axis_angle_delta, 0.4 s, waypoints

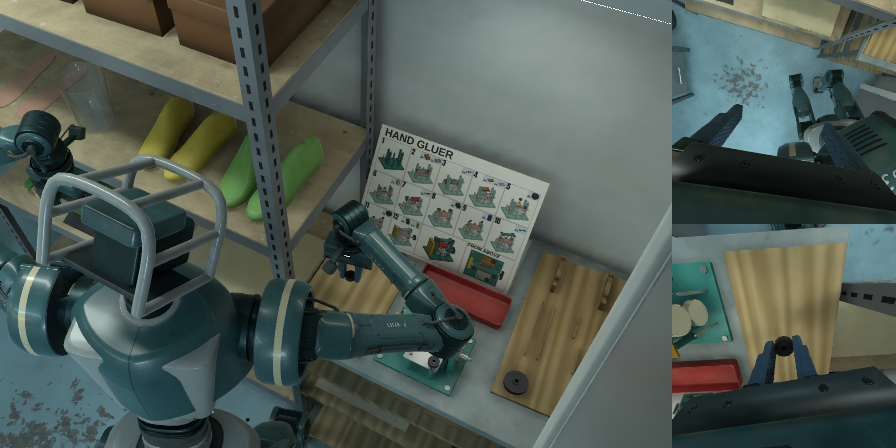R 367 -280 116, 0 1 -100, 19 98 1, 24. L 229 221 432, 0 0 -100, -34 -94 0, 110. Base. Camera -504 -402 1421, 61 11 -79, 14 -99 -2

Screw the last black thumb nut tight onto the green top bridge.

right position: -4.1 -4.5 6.0; rotation: -0.01 0.00 1.00 28.0; gripper: 2.0
left position: 0.0 0.0 0.0
base: 0.0 0.0 0.0
